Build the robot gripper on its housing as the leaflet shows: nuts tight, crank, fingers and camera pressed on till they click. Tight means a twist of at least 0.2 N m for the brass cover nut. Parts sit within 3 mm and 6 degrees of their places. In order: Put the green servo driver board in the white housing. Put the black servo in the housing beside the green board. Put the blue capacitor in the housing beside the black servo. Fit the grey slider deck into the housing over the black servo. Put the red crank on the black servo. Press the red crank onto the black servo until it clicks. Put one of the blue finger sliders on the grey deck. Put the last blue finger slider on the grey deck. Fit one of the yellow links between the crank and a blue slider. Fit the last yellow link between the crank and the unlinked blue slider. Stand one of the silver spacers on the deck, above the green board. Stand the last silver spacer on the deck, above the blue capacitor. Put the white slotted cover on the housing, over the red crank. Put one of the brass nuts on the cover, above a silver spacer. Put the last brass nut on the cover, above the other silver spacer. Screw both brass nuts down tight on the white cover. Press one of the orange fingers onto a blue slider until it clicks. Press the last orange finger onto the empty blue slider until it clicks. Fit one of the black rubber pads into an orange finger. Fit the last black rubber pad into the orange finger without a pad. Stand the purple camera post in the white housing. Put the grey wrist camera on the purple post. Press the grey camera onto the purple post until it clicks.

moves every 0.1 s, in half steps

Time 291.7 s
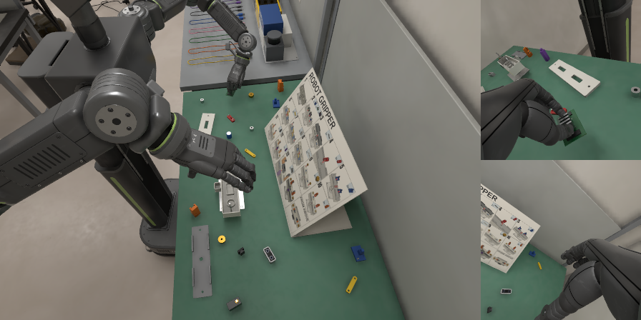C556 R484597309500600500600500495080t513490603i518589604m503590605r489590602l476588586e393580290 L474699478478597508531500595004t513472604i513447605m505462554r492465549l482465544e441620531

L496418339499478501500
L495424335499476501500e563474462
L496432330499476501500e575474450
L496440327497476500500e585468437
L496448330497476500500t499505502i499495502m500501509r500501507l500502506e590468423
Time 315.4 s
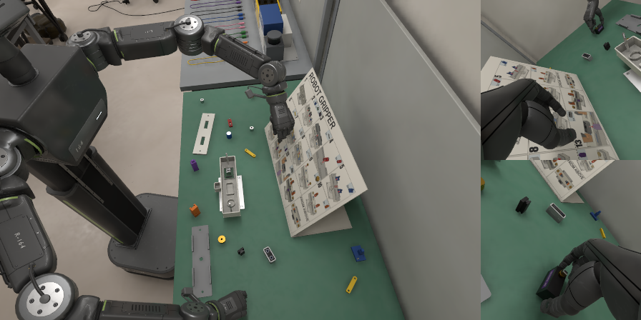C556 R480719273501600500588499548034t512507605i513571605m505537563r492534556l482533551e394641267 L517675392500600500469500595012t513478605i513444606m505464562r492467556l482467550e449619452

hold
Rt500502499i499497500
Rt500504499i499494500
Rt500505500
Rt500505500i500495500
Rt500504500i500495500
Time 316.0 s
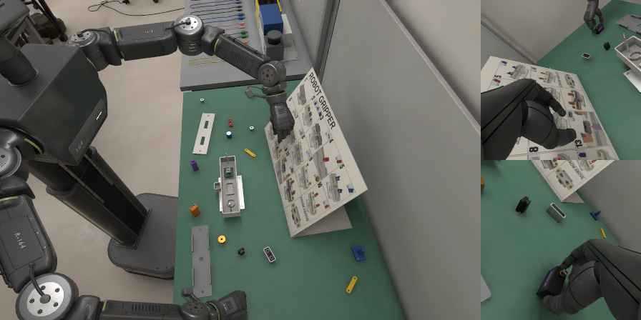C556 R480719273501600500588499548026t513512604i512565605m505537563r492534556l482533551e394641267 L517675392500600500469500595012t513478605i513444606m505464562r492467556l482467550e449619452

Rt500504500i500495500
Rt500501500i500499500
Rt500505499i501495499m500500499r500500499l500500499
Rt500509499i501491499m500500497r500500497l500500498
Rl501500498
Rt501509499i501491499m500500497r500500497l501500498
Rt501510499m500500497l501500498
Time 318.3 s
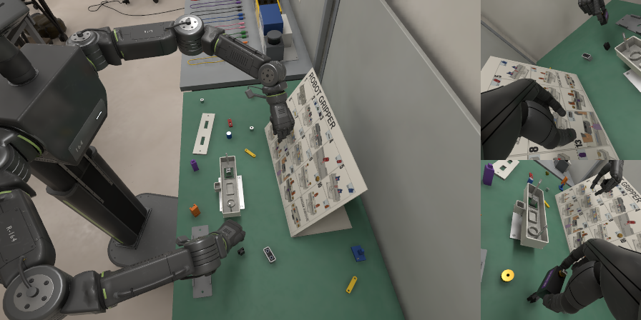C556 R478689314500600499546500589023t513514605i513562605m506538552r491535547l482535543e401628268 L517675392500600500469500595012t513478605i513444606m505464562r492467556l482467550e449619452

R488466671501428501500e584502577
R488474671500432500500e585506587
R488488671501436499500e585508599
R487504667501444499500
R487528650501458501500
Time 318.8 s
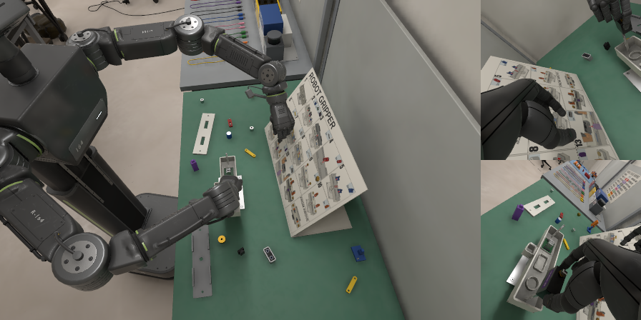C556 R477685343500600500508500600023t513514605i513562605m506538552r491535547l482535543e417629283 L517675392500600500469500595012t513478605i513444606m505464562r492467556l482467550e449619452

R488548626500472500500
R492556588500484500500
R493554552
R496540524
R494528509
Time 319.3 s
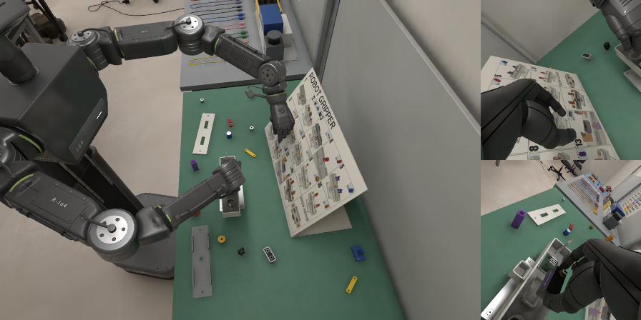C556 R476695363499600500491500600023t513514605i513562605m506538552r491535547l482535543e423635296 L517675392500600500469500595012t513478605i513444606m505464562r492467556l482467550e449619452

hold
hold
hold
hold
Rt502510499i500491499r500501500
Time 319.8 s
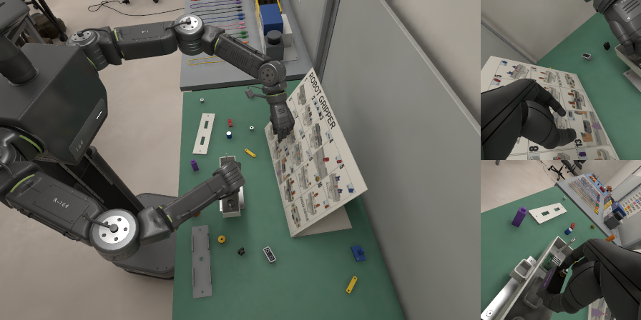C556 R475697364500600500491500600023t513514605i513562605m506538552r491535547l482535543e423636297 L517675392500600500469500595012t513478605i513444606m505464562r492467556l482467550e449619452

hold
hold
hold
hold
R497498497t499509498
hold
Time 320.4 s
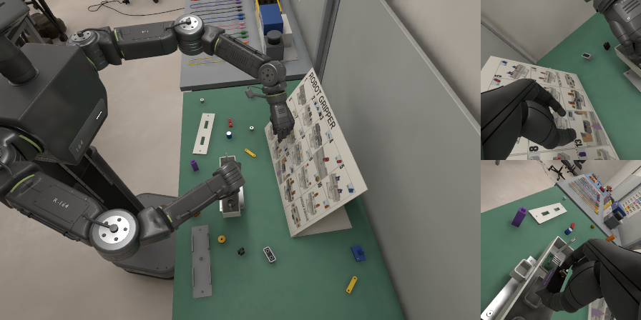C556 R475697364500600500491500600023t514515605i512563605m506538552r491536547l482535543e423636297 L517675392500600500469500595012t513478605i513444606m505464562r492467556l482467550e449619452

hold
hold
hold
R497510500500496500500
R497522500500494500500
R497534500500492500500
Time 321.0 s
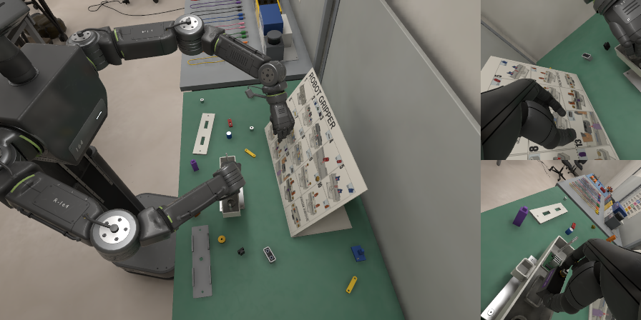C556 R475697363500600500490500600023t513515604i512563605m506538552r491536547l482535543e423637297 L517675392500600500469500595012t513478605i513444606m505464562r492467556l482467550e449619452

R497536500
R497528500
R497520500
R499514499
R499510499e501502507
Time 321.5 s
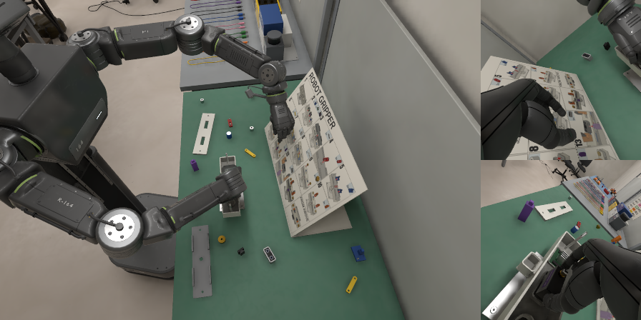C556 R475703363500600500487500599023t513515604i512563605m506538552r491536547l482535543e423640299 L517675392500600500469500595012t513478605i513444606m505464562r492467556l482467550e449619452

R499510499e501500507
R497508500
R496508499
R496508499
Rt499509499i502490498
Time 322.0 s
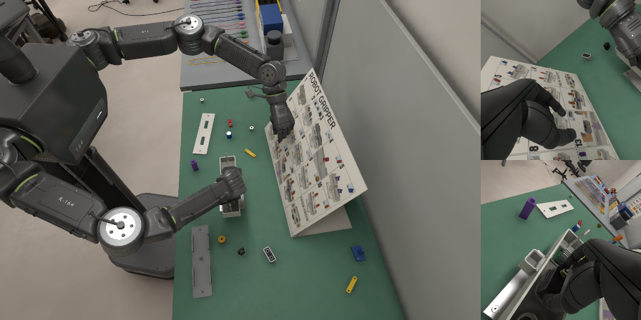C556 R475706363500600500487500599023t513515604i512563605m506538552r491536547l482535543e423640300 L517675392500600500469500595012t513478605i513444606m505464562r492467556l482467550e449619452

hold
R497500500
hold
hold
Rt500505499i501495499
Rt500501500i500501500
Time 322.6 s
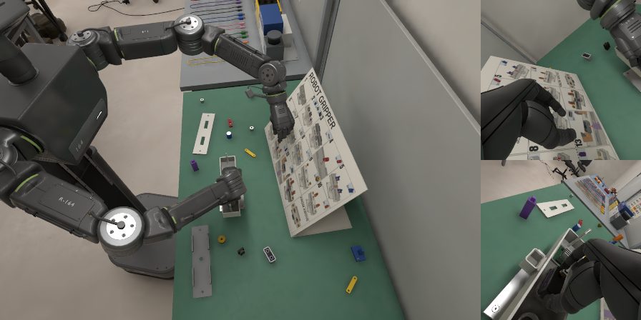C556 R475706363500600500487500599023t512514605i513563605m506538552r491536547l482535543e423641300 L517675392500600500469500595012t513478605i513444606m505464562r492467556l482467550e449619452

Rt500499500
Rt500498500i500501500
Rt500498500i500502500
Rt500497500i500503500
R497492500i500503500m500500501r500500501l500500501
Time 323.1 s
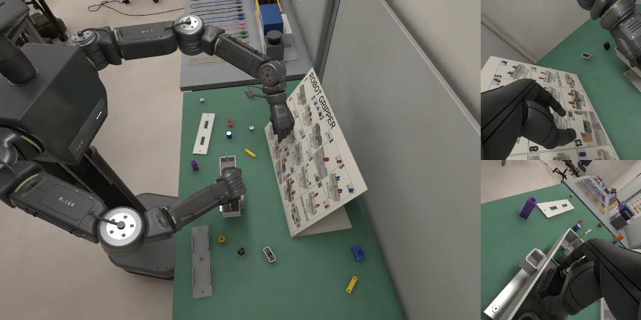C556 R475706363500600500487500599028t512511605i512566605m506538552r491536547l482535543e423641300 L517675392500600500469500595012t513478605i513444606m505464562r492467556l482467550e449619452

R497486500m500499505r500500503l500499503
R499474499m500498506r500499503
R499462499m499499506r500498505l501499504
R499444499m499500505r500499503l500500503
R497430500r500500503
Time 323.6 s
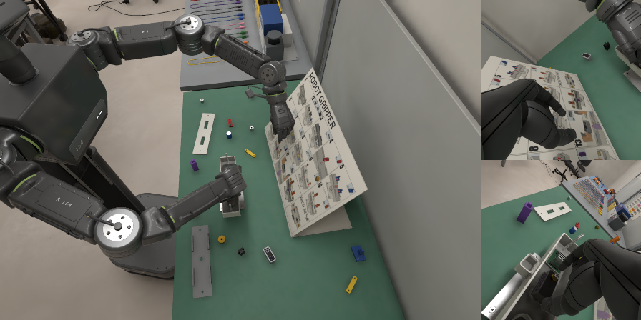C556 R475700363500600500487500599029t512510605i512568605m505536561r491534552l482534548e423638299 L517675392500600500469500595012t513478605i513444606m505464562r492467556l482467550e449619452

R496420499t500501500m500500502r500500502l500500501
R499416499r500499502l501500501e507456487
R506432500m500500501r500500502
R514454503r500500501
R514476503r500500501l500499501
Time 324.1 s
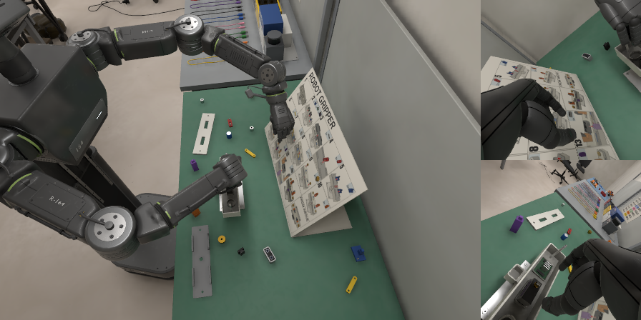C556 R477688363500600500487500599029t512511605i512568605m505536562r492534555l482534549e424631296 L517675392500600500469500595012t513478605i513444606m505464562r492467556l482467550e449619452

hold
hold
hold
hold
R496478490501502499500 L482496516500498500500t500502500i500498500e493488521
R491458477500506500500 L463494534500494500500t500505500i500494500
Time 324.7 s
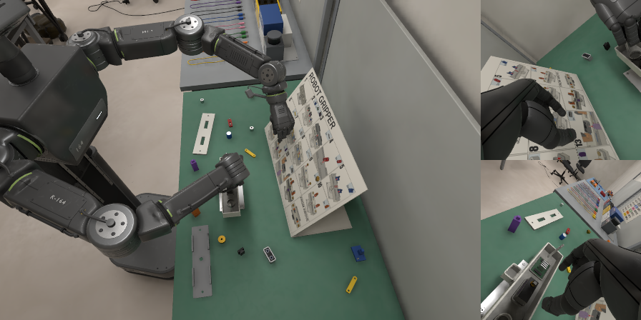C556 R478687364500600500487500599029t512511605i512568605m505537562r492534556l482533550e425631297 L517675392500600500469500595012t513478605i513444606m505464562r492467556l482467550e449619453

R484428456500520500500 L435496563501478499500
R477408435500534500500 L411498584501460499500
R470394414500552500500e440436396 L392508601500440500500
R464392397500566500500e422432386 L380516607499426501500
R460396384501576501500e406430384 L377528604497416503500e406468623
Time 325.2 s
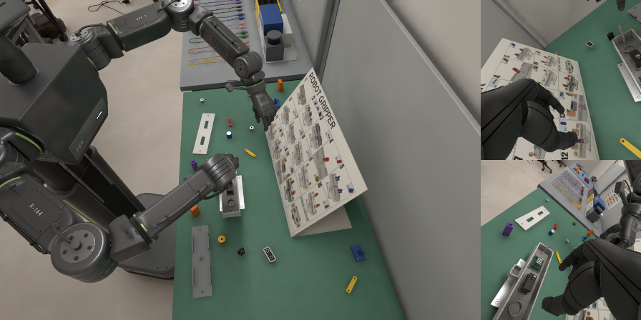C556 R475673354500600500506500600029t512511605i512568605m505537562r492534556l482533550e417621282 L505676406501600502450499587020t513483605i513438606m505464562r492467556l482467550e438610475

R457406373501580501500e392436390 L379538600497410503500
R456416366501580501500 L386550595496408501500
R456428363501574501500 L396562591497406500500
R457442367501562501500 L403580587497408497500
R460458376500546500500 L414598581500414497500
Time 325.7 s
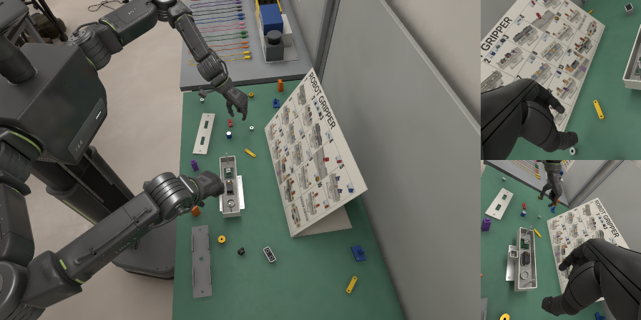C556 R467656330500600500553500585029t512511605i512568605m505537562r492534556l482533550e395612263 L483685425499600500411499545020t513483605i513438606m505464562r492467556l482467550e422613494

R467476397500530500500 L431612567500428497500
R474490424 L449614548500446497500
R484498453 L469600528e514540486
L482578516500484500500
R496500490499500501500 L490548507
